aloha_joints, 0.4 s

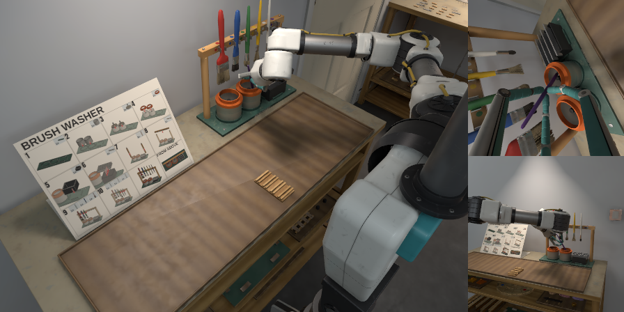R joints 73 64 -75 107 -149 76 112, 678 -411 159, 69 -39 -61, -16 74 -65, 8, tips 0 -11 198, 9 5 198, -8 5 198. Torso joints 378. Base. Camera -30 387 851, 49 -50 -72, -70 -71 2
[1.279, 1.120, -1.316, 1.860, -2.597, 1.319, 1.960, 0.04, 0.000, -0.011, 0.198, 0.009, 0.005, 0.198, -0.008, 0.005, 0.198, 0.378, 0.000, 0.000, 0.000]

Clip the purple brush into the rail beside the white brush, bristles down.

[1.264, 1.200, -1.249, 1.853, -2.448, 1.233, 2.038, 0.00, 0.000, -0.009, 0.198, 0.008, 0.004, 0.198, -0.007, 0.001, 0.198, 0.378, 0.000, 0.000, 0.000]
